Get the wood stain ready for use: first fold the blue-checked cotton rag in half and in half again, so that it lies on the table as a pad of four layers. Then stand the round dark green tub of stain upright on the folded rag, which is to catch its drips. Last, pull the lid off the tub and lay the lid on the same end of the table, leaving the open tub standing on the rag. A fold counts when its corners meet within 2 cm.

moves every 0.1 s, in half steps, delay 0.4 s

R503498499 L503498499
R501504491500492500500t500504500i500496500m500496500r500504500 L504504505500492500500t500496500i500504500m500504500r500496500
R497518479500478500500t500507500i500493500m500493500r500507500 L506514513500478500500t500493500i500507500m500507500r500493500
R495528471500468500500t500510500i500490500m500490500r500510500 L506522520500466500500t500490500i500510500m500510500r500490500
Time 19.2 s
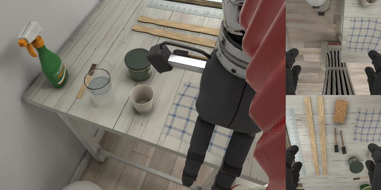C556 R552564378500600500462500407126t518426647i518574647m482574647r482426647e632519388 L521571280500600500538500593126t518574647i518426647m482426647r482574647e516524199

R494532468500464500500t500510500i500490500m500490500r500510500 L507526523500464500500t500490500i500510500m500510500r500490500
R494532465500462500500t500509500i500490500m500490500r500510500 L508526524500464500500t500491500i500511500m500511500r500489500
R494530465499462502500t500507500i500490500m500490500r500510500 L509526523502464501500t500493500i500511500m500511500r500489500
R495532464499462502500t500505500i500489500m500489500r500511500 L509526523502462501500t500495500i500511500m500511500r500489500
R494532465500464500500t500505500i500489500m500489500r500511500 L509526523500462500500t500495500i500511500m500511500r500489500
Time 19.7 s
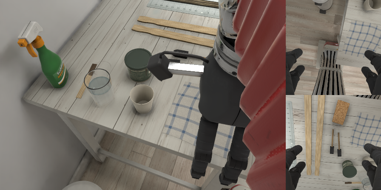C556 R551570373500600500482500402110t518437647i518563647m482563647r482437647e630521389 L521576284500600500517500598111t518563647i518437647m482437647r482563647e516525202

R494532465500464500500t500506500i500489500m500489500r500511500 L509526523500464500500t500494500i500511500m500511500r500489500
R494532465500462500500t500507500i500489500m500489500r500511500e485502498 L507526523500464500500t500493500i500511500m500511500r500489500
R495532466500462500500t500508500i500489500m500489500r500511500 L508524524500464500500t500492500i500511500m500511500r500488500
R495530466500464500500t500508500i500489500m500489500r500511500 L509524523500464500500t500491500i500511500m500511500r500489500
R494532465499464502500t500509500i500495500m500495500r500505500 L508526521502464501500t500491500i500505500m500505500r500495500e505498522
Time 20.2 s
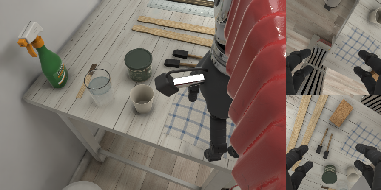C556 R549579364500600500517500401084t518447647i518547647m482547647r482453647e626524389 L523583290500600500483500599084t518553647i518453647m482453647r482547647e516526208

R494532465499464502500t500509500i500495500m500495500r500505500 L508526521502462501500t500491500i500504500m500504500r500496500
R495532464500462500500t500509500 L509524523500462500500t500491500
R495532464500462500500t500505500 L509526523500464500500t500495500
R494534465500462500500t500501499i500498499m500498499r500502499 L508528524500464500500t500499499i500502499m500502499r500498499
R495534466500462500500t500502500i500500499m500500499r500500499 L508530524500464500500t500494499i500510498m500510498r500490498
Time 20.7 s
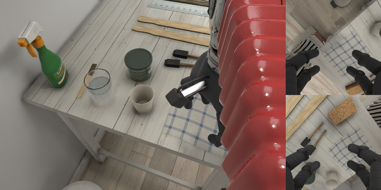C556 R547588355500600500549500413059t518460647i518535647m482535647r482465647e621525388 L525591296500600500450500587059t518540647i518465647m482465647r482535647e517526215

R494538465499462502500t500502500 L508536524502462501500t500498500i500501500m500501500r500500499
R494544465499464502500i500501500m500501500r500499500 L508540521502462501500r500502500
R494558468500466500500e468520494 L508552521500466500500i500495501m500495501r500505501
R495576471500468500500e465522492 L508570521500468500500
R497578479500476500500 L507572516500476500500
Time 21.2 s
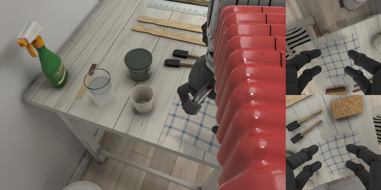C556 R545599345500600500577500436051t518466647i518533646m482533646r482467646e614529387 L527600303500600500424500565044t518532646i518472646m482472646r482528646e518529222

R500564488 L503560507502486501500
R503538495499496502500 L502536501
L503514499
hold
R500496500
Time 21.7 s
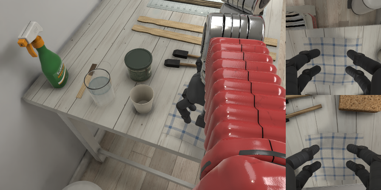C556 R543617339501600500590500456050t518467647i518533646m482533646r482467646e606535386 L528617308500600500410500544050t518533647i518467647m482467647r482533647e518537229

hold
hold
hold
R501494498 L503494499
hold
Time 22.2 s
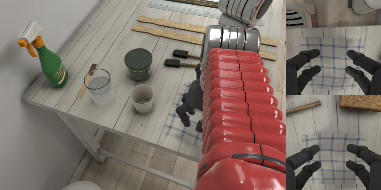C556 R543619339500600500590500456050t518467647i518533646m482533646r482467646e606536386 L528619308500600501410500544050t518533647i518467647m482467647r482533647e518538229

hold
hold
R503518499t500502500i500498500m500498500r500502500 L501518498t500498500i500502500m500502500r500498500
R504540500t500505500i500495500m500495500r500505500 L502542497t500495500i500505500m500505500r500495500
R506558502500502500500t500505500 L501558498t500495500i500505500m500505500
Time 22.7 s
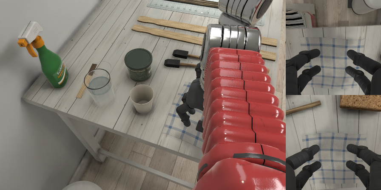C556 R543619339500600500590500456050t518467647i518533646m482533646r482467646e606536386 L528619308500600501410500544050t518533647i518467647m482467647r482533647e518538229

R504562500t500506500i500495500m500495500r500505500 L501562498t500495500i500505500m500505500r500495500
R504550500t500505500i500495500m500495500r500505500 L501550498t500495500i500505500m500505500r500495500
R503534499 L503534499t500496499i500505499m500505499r500495499
R503526499t500508497i500489497m500489497r500511497e492508497 L503526499t500486496i500521494m500521494r500480494
R503520499t500501500i500499500m500499500r500501500 L503522499t500499500i500502500m500502500r500499500
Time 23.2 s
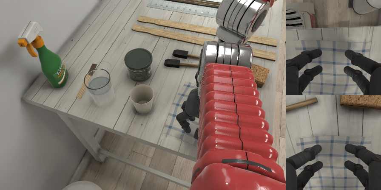C556 R544630339500600500590500456041t518472647i518529646m482529646r482471646e604542386 L528630307500600500410500544040t518528647i518472647m482472647r482528647e518544230

R500510500i500500501m500500501r500500501 L501512498i500497501m500497501
hold
Rt500497501i500503501m500502501r500497501 Lt500506502i500492502m500493502
Rt500497501i500504501m500503501r500497501 Lt500506502i500493502m500494502r500504501
Rt500500501i500501501m500500501r500500501 Lt500502501i500497502m500498501r500501501
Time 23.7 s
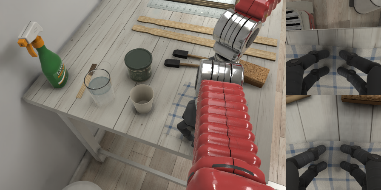C556 R544637339500600500590500456027t518479646i518521645m482522646r482478646e603544386 L528637307500600501410500544021t518519645i518482645m482482645r482520645e518548231

Rt500503499i500495499m500494499r500505499 Lt500498500i500503500m500504500r500496500
Rt500512496i500483494m500482494r500518494 Lt500490497i500515495m500515495r500484495
Rt500519492i500473488m500473488r500527488 Lt500482493i500525489m500525489r500474489
Rt500513495i500482493m500482492r500518492 Lt500486495i500520492m500520492r500479492
Rt500504500i500495500m500495499r500505499 Lt500495500i500507499m500507499r500493499
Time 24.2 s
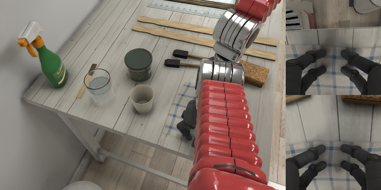C556 R544637339500600500590500456026t518479646i518521646m482521646r482479646e603544386 L528637307500600501410499544025t518520646i518480646m482479646r482522646e517548231

Rt500501501i500499502m500499501r500501501 L503496499t500499501i500501502m500503501r500497501
Rt500499501i500502502m500502502r500498502 Lt500501501i500497502m500500501r500500501
Rt500495503i500508504m500508504r500492504 Lt500506502i500492503m500494502r500506502
Rt500492503i500512504m500511504r500489504 Lt500509503i500488504m500489503r500510503
Rt500492503m500510503 Lt500509503i500489504m500490503
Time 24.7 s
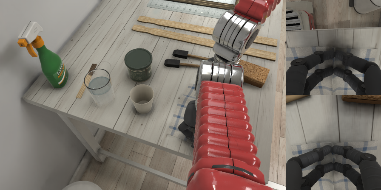C556 R544638339500600500590500456000t518490643i518505642m482506642r482494641e603545386 L528638307500600501410500544000t518509643i518495642m482493643r482508643e517549231

Rt500492502i500508502m500506502r500494502 Lt500508503r500506502
Rt500498501i500502501m500500501r500500501 Lt500503502i500498502m500499501r500501501
Rt500504499i500495498m500494498r500506498 Lt500498500i500504499m500505499r500495499
Rt500515494i500479491m500479491r500521491 Lt500487495i500519492m500520492r500480492
Rt500524488i500467481m500467481r500533481 Lt500478489i500531482m500532482r500468482
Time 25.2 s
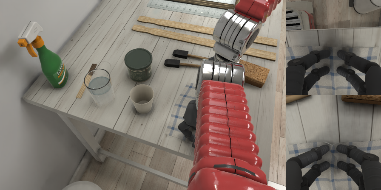C556 R544637339500600500590500456016t518484646i518515646m482516646r482484646e603544386 L528637307500600501410500544013t518515645i518486645m482485645r482515645e518548231

Rt500521489i500471483m500471483r500528483 Lt500482491i500525486m500525486r500475486
R503498499t500514494i500481491m500482491r500517492 Lt500490496i500514494m500515493r500485493
Ri500481490m500481490r500518491 Lm500515493r500485493
Rt500521488i500472482m500473482r500527483 Lt500483492i500523487m500524487r500476487
Rt500524485i500468478m500468478r500531479 Lt500479489i500528482m500529482r500471482
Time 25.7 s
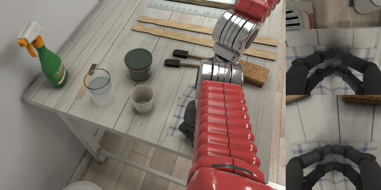C556 R544637339500600500590500456000t518492643i518505642m482505642r482495641e603545386 L528638307500600500410500544000t518508643i518495642m482494643r482506643e517549231

Rt500526483i500465475m500466475r500533476 Lt500474484i500534475m500535475r500465475
Rt500527483m500465475r500534476 Lt500473482i500536473m500535473r500464473
Ri500466475
Rm500465474r500534475 Lm500535474r500463472
Rm500464473r500535474
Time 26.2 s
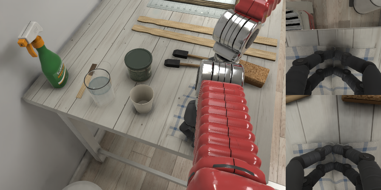C556 R544637339500600500590500456000t518492644i518504642m482505643r482495642e603545386 L528637307500600500410500544000t518507644i518495643m482495643r482506643e517549231

hold
hold
R496484502504500505500t500526483i500468476 L496484502501500506500
R490468505507500511500 L491466504504500512500e504466500
R490458505508500514500 L490458505508500514500
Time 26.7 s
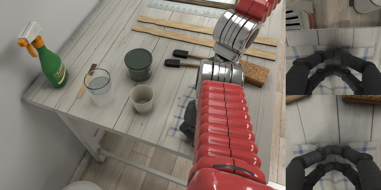C556 R544637339500600500590500456000t519494644i518502641m482505643r482495642e603545386 L528637307500600501410500544000t518507644i518495643m482496643r482506643e517549231

R490460505508500514500 L490458505508500514500
R493476503504500509500t500496503i500508506m500506504r500493505 L493476503504500509500
R499490502t500499503i500504506m500502504r500497505 L497490501
Rt500501502i500503504
Rt500504500i500499501m500497501r500503501
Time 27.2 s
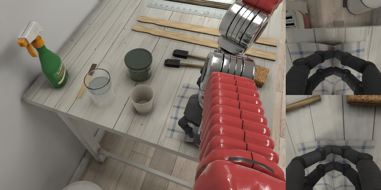C556 R541630340490599505589511456000t519493644i518502641m482505643r482496642e605541387 L526630309490599505411489544000t518507644i518496643m482496643r482505643e518541231

Rt500508497i500490496m500490496r500510496
R501498498501500498500t500512494i500483491m500484491r500517491 L503500499501500498500
R504502498499500494500t500503497i500493495m500494495r500507495 L503514499497500493500
R505504496495500492500t500490499i500509499m500509499r500491499 L503526499493500489500
R506504499495500492500t500482500i500520501m500519501r500480501 L503530499492500486500
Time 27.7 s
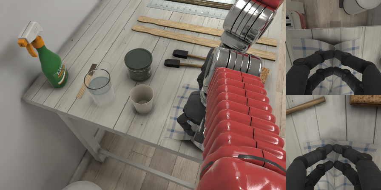C556 R541629341489599505589512456000t519493647i518506647m482507647r482494647e606540387 L525629309489599505411488544000t518507644i518496643m482496643r482505643e518541231

R506504499496500491500t500483501i500520502m500518502 L503526499494500487500
R505504496495500490500t500490501 L502516497
R505504496494500491500 L501502498499500497500t500474483i500535474m500534475r500465474
R506502499 Lt500484490i500522485m500522486r500477485
L503494499t500504499i500498499m500497499r500501499
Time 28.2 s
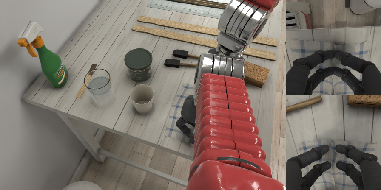C556 R542631340496600502590505456025t519478646i518519646m482520646r482480647e604541386 L526636309499600500410499544000t518507644i518496643m482496643r482505643e518547232

L501492498t500516502i500481503m500481503r500518503
L500492500t500519503i500478504m500480504r500519503
Lt500514503i500481504
hold
Li500498500
